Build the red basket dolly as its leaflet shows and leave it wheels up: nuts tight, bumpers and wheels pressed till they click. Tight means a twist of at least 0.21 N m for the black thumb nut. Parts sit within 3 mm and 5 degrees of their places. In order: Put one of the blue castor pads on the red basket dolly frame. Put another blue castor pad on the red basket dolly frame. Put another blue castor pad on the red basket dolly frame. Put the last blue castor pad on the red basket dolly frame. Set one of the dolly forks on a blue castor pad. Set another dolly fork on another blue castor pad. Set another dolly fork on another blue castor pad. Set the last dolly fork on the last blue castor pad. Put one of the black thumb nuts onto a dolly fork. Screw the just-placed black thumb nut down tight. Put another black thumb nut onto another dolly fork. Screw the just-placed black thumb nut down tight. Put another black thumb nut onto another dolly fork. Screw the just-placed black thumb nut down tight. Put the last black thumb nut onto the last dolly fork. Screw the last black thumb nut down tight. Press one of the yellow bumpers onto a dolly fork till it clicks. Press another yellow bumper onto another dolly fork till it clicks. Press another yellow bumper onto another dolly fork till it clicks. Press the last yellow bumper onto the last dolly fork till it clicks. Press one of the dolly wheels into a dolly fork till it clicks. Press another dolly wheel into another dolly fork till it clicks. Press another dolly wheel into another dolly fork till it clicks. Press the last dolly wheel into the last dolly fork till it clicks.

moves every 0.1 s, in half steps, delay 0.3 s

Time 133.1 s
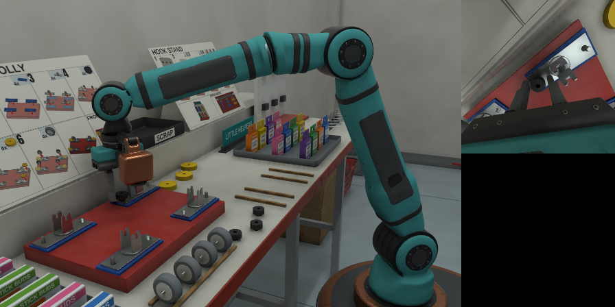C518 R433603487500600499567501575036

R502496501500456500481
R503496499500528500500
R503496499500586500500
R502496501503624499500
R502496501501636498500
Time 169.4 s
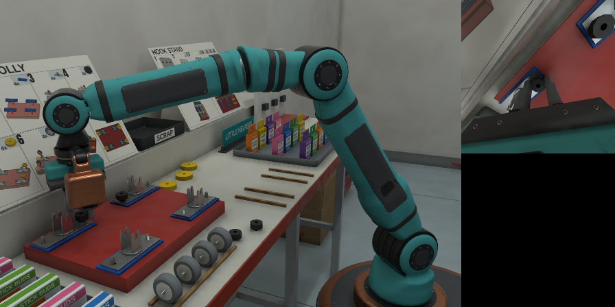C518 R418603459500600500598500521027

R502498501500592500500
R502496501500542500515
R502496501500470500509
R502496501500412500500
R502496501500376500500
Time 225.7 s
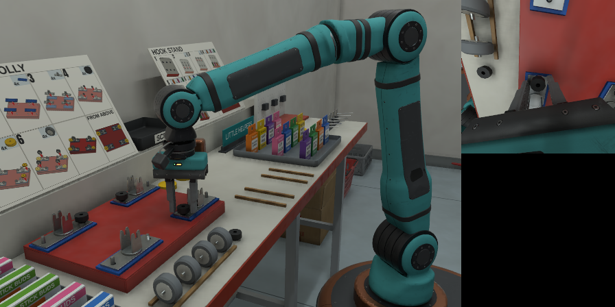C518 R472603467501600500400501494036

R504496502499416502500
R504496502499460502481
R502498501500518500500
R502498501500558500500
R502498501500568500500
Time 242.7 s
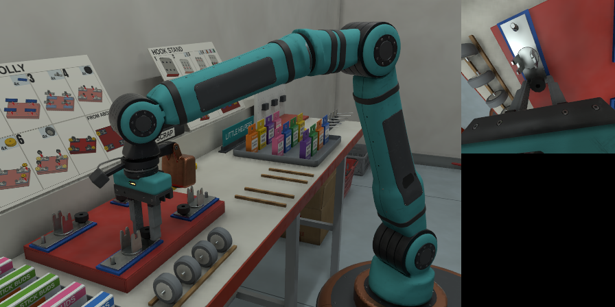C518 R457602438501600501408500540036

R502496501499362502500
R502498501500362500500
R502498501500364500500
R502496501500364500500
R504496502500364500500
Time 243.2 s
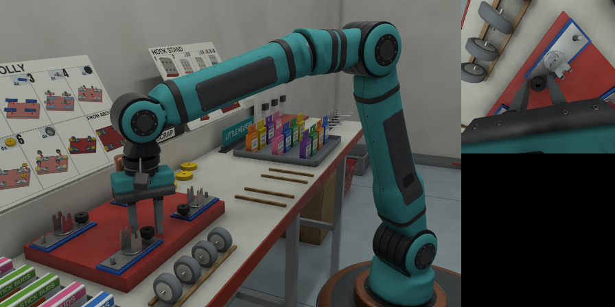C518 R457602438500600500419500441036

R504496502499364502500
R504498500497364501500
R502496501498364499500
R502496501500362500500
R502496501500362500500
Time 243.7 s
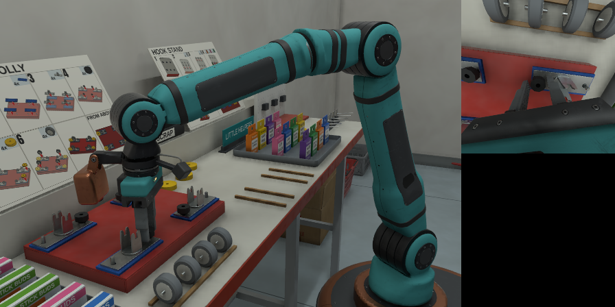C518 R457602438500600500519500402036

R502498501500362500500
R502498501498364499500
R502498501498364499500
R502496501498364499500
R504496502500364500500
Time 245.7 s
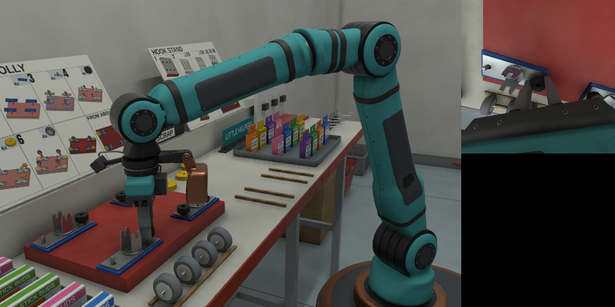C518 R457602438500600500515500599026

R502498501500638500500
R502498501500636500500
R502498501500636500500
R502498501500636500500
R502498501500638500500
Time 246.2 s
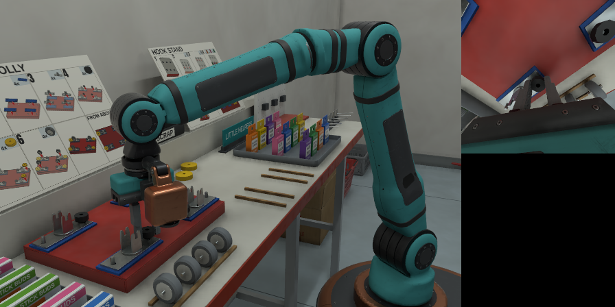C518 R457602438500600500593500537026

R502498501500638500500
R502498501500638500500
R502498501500636500500
R502498501500636500500
R502498501500636500500
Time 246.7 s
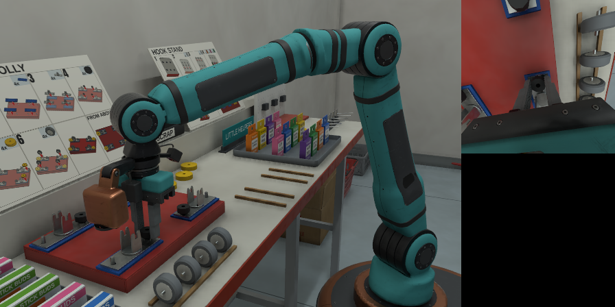C518 R457603438500600500572500431026

R502498501500636500500
R502498501499636502500
R502498501502638501500
R502498501502638501500
R502498501502638501500
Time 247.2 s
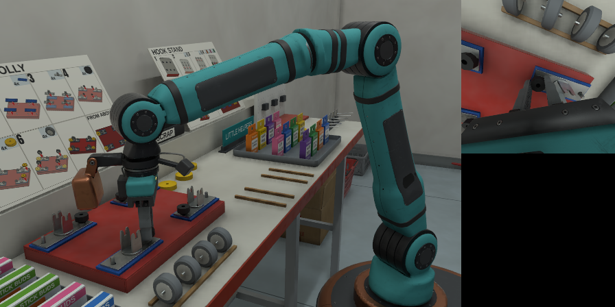C518 R457603438500600500478500402026

R502498501502636501500
R502498501502636501500
R502498501502636501500
R502498501502638501500
R502498501500638500500
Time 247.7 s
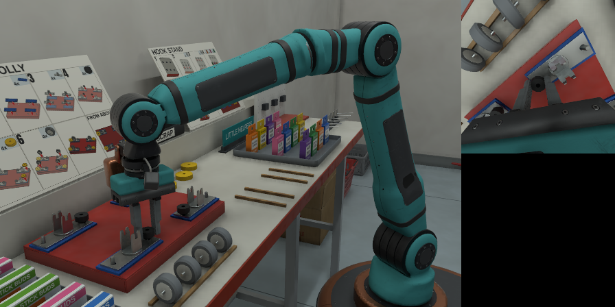C518 R457603438500600500409500459026

R502498501500636500500
R502498501500628500500
R502498501500590500500
R502498501500548500500
hold
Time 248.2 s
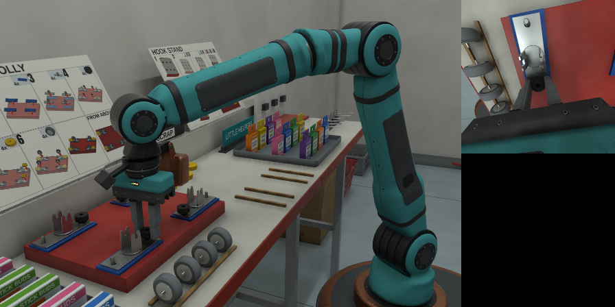C518 R457603438500600500423500564026

hold
hold
R502498501500454500514
R502498501500410500510
R502498501500374500500
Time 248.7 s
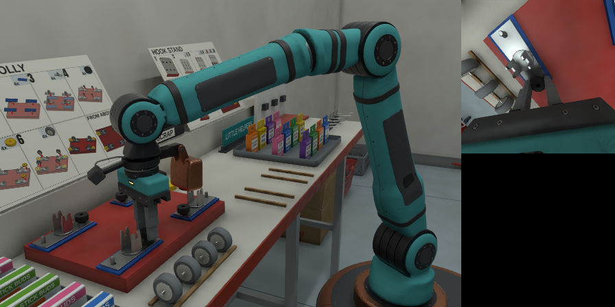C518 R457603438500600500431500573028

R504496502500366500500
R504496502500364500500
R504496502499362502500
R502496501499362502500
R502496501499362502500
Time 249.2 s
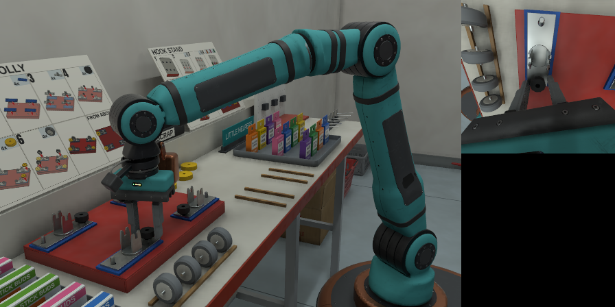C518 R457603438501600500400501499036

R502496501499364502500
R502498501500364500500
R504496502500364500500
R502498501500364500500
R503496499499364502500
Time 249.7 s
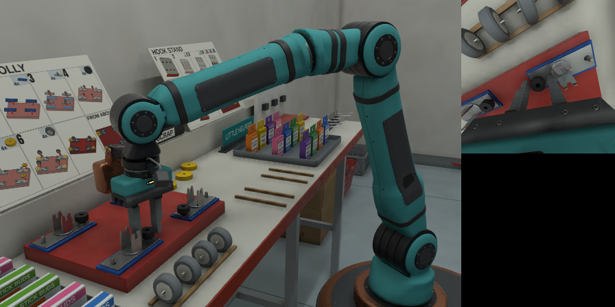C518 R457603438500600500450500413036

R502496501497364501500
R504496502497362501500
R504498502498362499500
R502498501500362500500
R502498501500364500500
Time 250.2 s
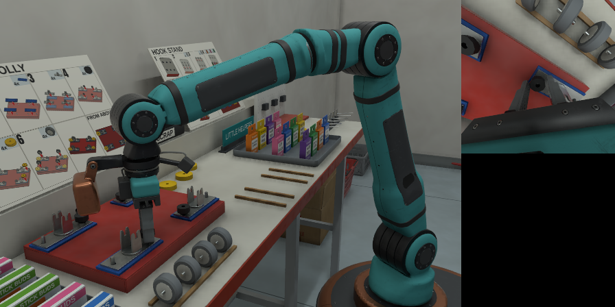C518 R457603438500600500549500413036

R502496501500364500500
R502496501500364500500
R502496501500364500500
R502498501498364499500
R504498502498364499500
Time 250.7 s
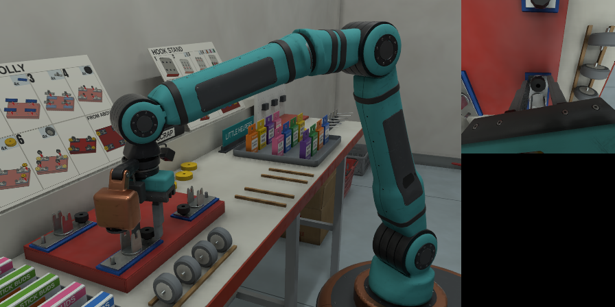C518 R457603438500600500600500508036

R502496501500362500500
R502496501500362500500
R502496501500362500500
R502498501500364500500
R504496502500372500500
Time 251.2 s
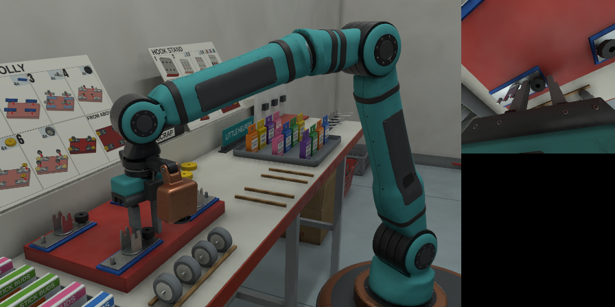C518 R457603438500600500552500585036

R502496501502408501500
R502496501502456501481
R503498499500528500500
R504498502500586500500
R504498502500624500500
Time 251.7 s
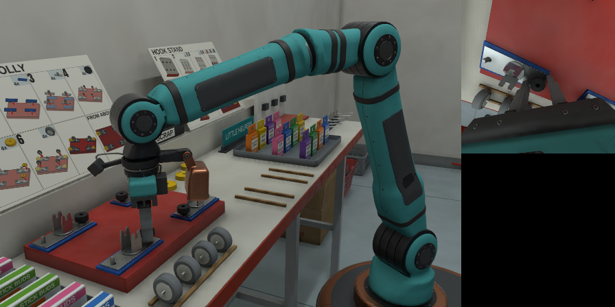C518 R457603438500600500474500597028

R504498502500636500500
R502498501500638500500
R502498501500638500500
R502498501500638500500
R502498501500636500500
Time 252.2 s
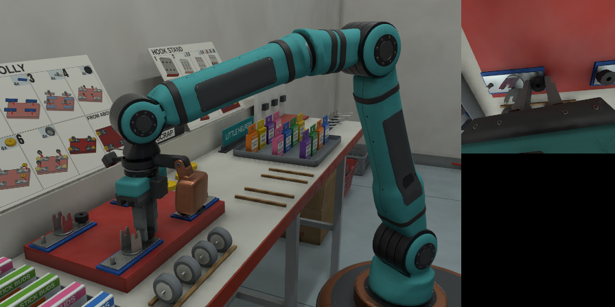C518 R457603438501600500561500579027

R503498499500636500500
R503498499500636500500
R503498499500638500500
R502498501500638500500
R502498501500638500500
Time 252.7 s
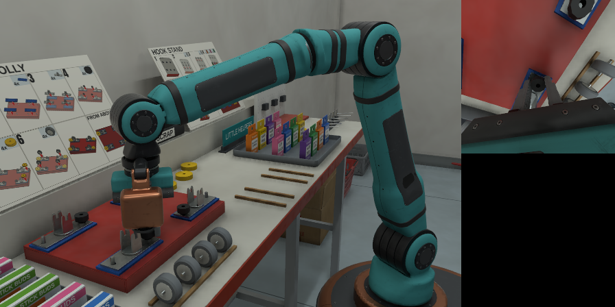C518 R457603438500600500599500488027

R502498501500636500500
R502498501500636500500
R502498501500636500500
R502498501500636500500
R502498501500638500500
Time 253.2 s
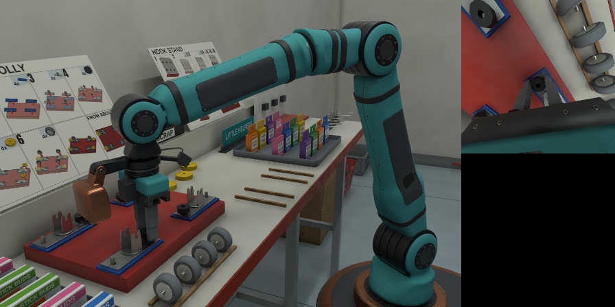C518 R457603438500600500549500413027

R502498501500638500500
R502498501500638500500
R502498501500636500500
R502498501500636500500
R502498501500636500500
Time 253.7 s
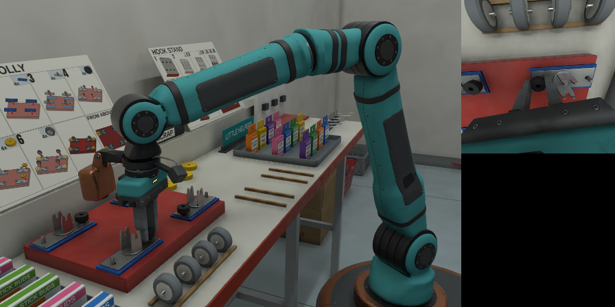C518 R457603438500600500450500413027

R502498501500636500500
R502498501500638500500
R502498501500638500500
R502498501500638500500
R502498501500628500500
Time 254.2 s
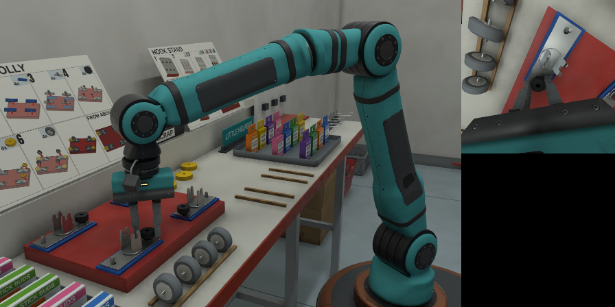C518 R457603438500600500400500509027

R502498501500590500500
R502498501500546500500
hold
hold
hold
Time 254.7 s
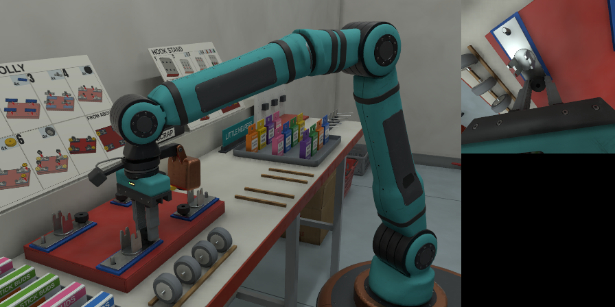C518 R457603438500600500430500572027

R504498502500456500514
R504498502500410500509
R502498501500374500500
R502496501500366500500
R502496501500364500500
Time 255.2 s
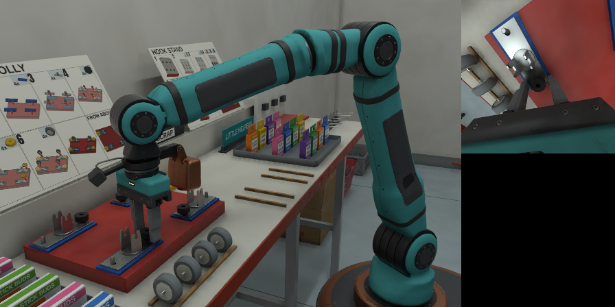C518 R457603438500600500417500555036

R504496502500364500500
R504496502499364502500
R502496501499364502500
R502496501499362502500
R502498501500362500500
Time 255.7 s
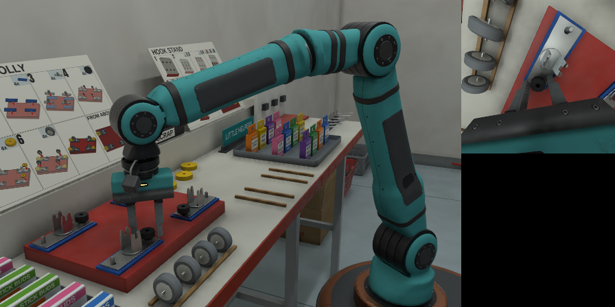C518 R457603438500600500409501458036

R502498501500364500500
R502498501500364500500
R502496501497364501500
R504496502497364501500
R504496502498364499500
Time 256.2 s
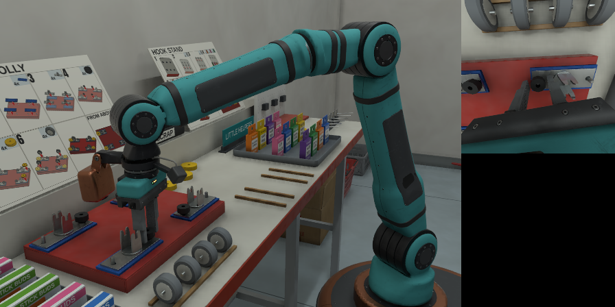C518 R457603438500600500500500400036

R502496501500364500500
R503498499500362500500
R502498501500362500500
R504496502498364499500
R502496501498364499500
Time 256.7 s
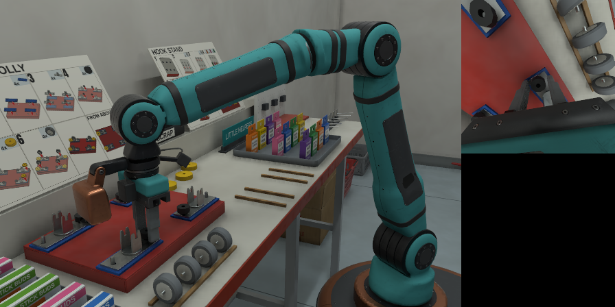C518 R457603438500600500580500441036

R502496501498364499500
R502498501500364500500
R502498501500364500500
R502498501500364500500
R502496501500362500500
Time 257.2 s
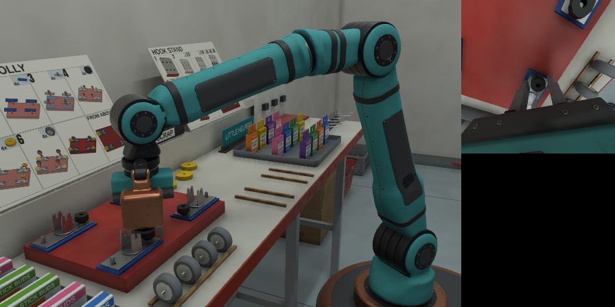C518 R457603438500600500588500548036

R502496501500362500500
R504496502500364500500
R504498502500372500500
R502498501500408500500
R502496501500456500481
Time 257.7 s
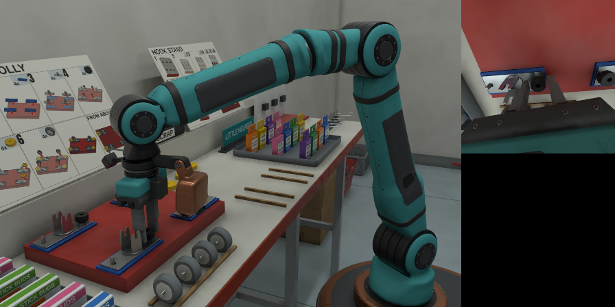C518 R457603438501600500504500600036

R503496499500528500500
R503496499500586500500
R504496502500624500500
R502496501500636500500
R502496501500638500500
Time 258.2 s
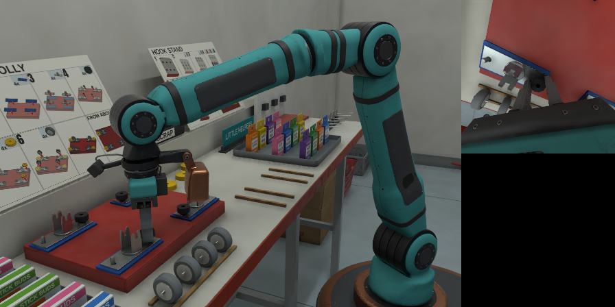C518 R457603438501600500503500600027

R502496501500638500500
R502496501500636500500
R502496501501636498500
R502496501501636498500
R502496501500638500500
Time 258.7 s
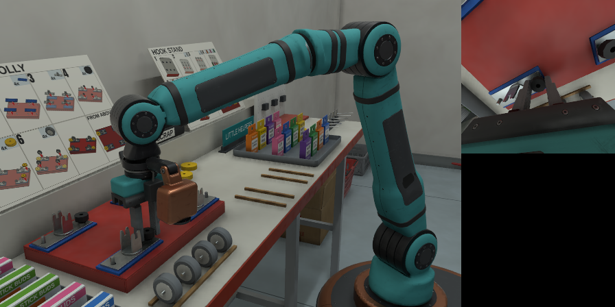C518 R457603438500600499588500548027

R503496499500638500500
R503496499500638500500
R502496501500636500500
R502496501500636500500
R502496501500636500500
